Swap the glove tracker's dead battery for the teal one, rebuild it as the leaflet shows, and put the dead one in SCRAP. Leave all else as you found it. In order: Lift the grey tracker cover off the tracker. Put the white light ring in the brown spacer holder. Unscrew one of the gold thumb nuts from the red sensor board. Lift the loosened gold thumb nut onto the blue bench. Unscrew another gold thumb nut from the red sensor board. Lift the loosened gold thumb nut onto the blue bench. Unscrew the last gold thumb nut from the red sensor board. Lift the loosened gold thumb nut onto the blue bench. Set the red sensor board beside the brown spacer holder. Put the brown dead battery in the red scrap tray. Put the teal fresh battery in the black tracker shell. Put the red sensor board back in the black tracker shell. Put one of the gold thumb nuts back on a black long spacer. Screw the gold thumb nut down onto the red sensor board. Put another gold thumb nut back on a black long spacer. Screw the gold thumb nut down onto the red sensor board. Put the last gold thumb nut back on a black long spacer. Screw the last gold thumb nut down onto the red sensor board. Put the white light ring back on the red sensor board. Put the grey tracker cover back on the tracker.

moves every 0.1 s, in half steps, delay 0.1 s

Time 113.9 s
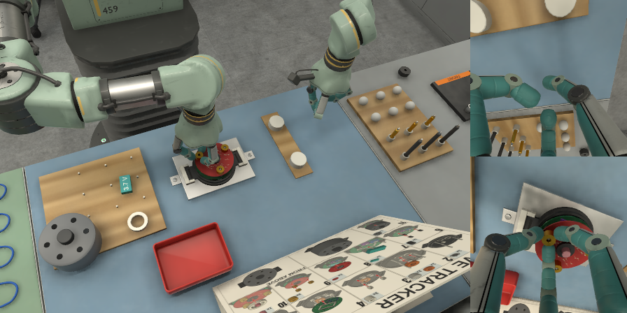C559 R494664349500600500596500527016t500484647i514508647m486508647e424605337 L565660384500600500431500572010t500500647i516490608m484490609e582603453

R498496500500364498500i499499500m501500500
R496498502500356500500t500502499
R496496502500354500500i498497499m502500499
R496498502500354500500
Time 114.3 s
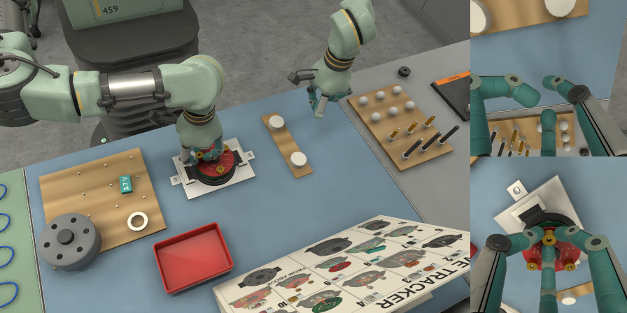C559 R494665349500600500543500590015t500485647i514509648m486507647e425599338 L565660384500600500431500572010t500500647i516490608m484490609e582603453

R496498502500354500500i498497498
R496498502500354500500
R498496502500354500500i497497498m504500498
R498498500500354500500
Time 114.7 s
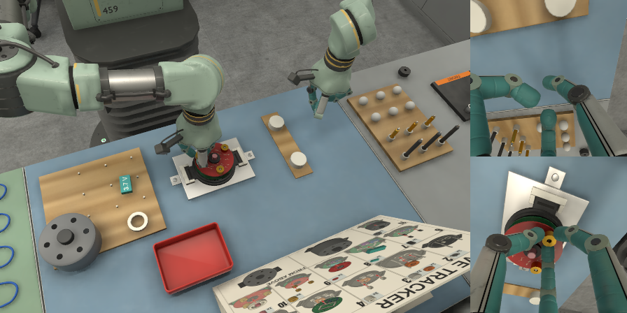C559 R494665349500600500467500595015t500485647i514508647m486507647e425596338 L565660384500600500431500572010t500500647i516490608m484490609e582603453

R498496500500354500500
R496496500500354498500
R496496500500354498500m505500498
R496496500500354500500
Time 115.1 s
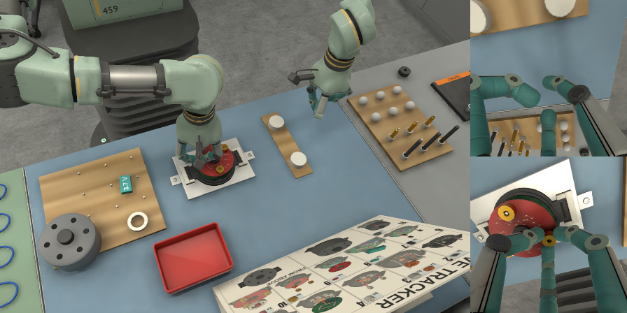C559 R494665349500600500406500535015t500485647i513507647m486507647e425592339 L565660384500600500431500572010t500500647i516490608m484490609e582603453

R498496500500354500500i496498498
R498496500500354500500t500502499
R498496500500354500500m506500499
R498496500500354500500
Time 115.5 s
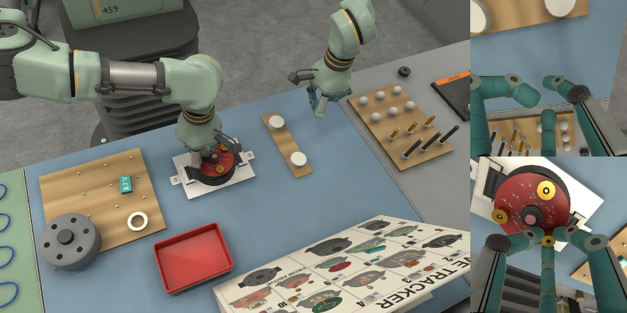C559 R494664349500600500419500441014t500485647i513507646m486507647e426588340 L565660384500600500431500572010t500500647i516490608m484490609e582603453

R498496500500352500500i497498499m507500498
R498496502500352500500
R498496502500354500500
R498496502500354500500
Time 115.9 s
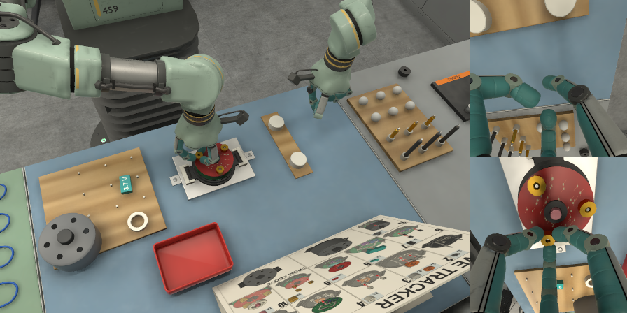C559 R494664349500600500495500400014t500484647i513506647m488509647e426586341 L565660384500600500431500572010t500500647i516490608m484490609e582603453

R498496502500354500500t500503499m505497498
R498494502500362500500
R498492502500402500500t500504499i496500499m504496498
R498490500t500504498
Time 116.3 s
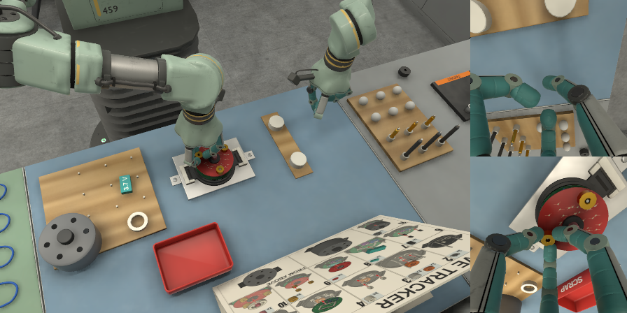C559 R494664349500600500572500430014t500484647i513506647m488509647e427584342 L565660384500600500431500572010t500500647i516490608m484490609e582603453

R498492502500484500500m504496497
Rt500504498m504496497
hold
Rt500504498m504495497
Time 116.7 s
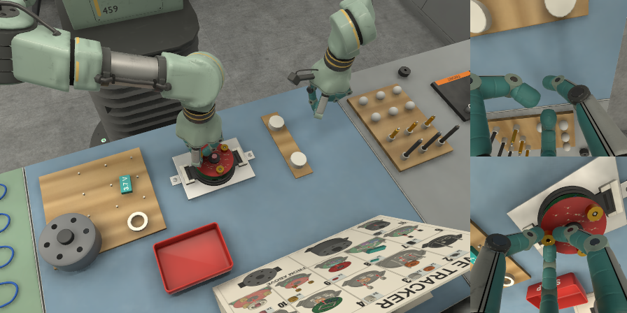C559 R494663349500600500580500440014t500485647i513507647m488509647e427584342 L565660384500600500431500572010t500500647i516490608m484490609e582603453

hold
Rt500505498
R494490501500506500500i497499498
R489482505500518500500
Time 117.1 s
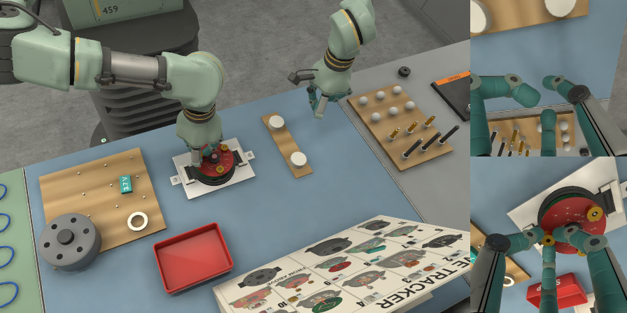C559 R494663349500600500580500440014t500485647i512507647m487508647e427583342 L565660384500600500431500572010t500500647i516490608m484490609e582603453

R470480513500554498500m504495497
R451486523500592498500e460500484
R437492527500618500500m505494497
R430496531500630500500
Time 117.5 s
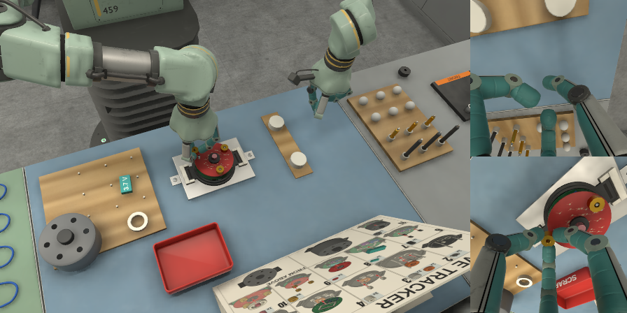C559 R490661351500600500561500421014t500485647i512507646m487508646e423582341 L565660384500600500431500572010t500500647i516490608m484490609e582603453

R430498531500634500500
R430500533500634500500i498499499
R432508531500634500500
R437520529500634500500t500505498
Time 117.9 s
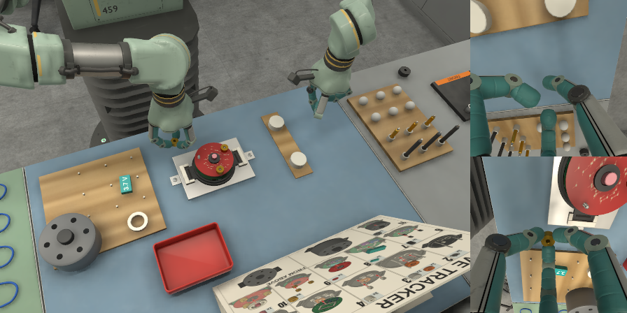C559 R479661356500600500487500401014t500485647i512508646m487508646e413583338 L565660384500600500431500572010t500500647i516490608m484490609e582603453

R449540523502634500500
R466554516502632500500m506494497
R481560508500622500500i498498500m506494498
R491558505500604500500
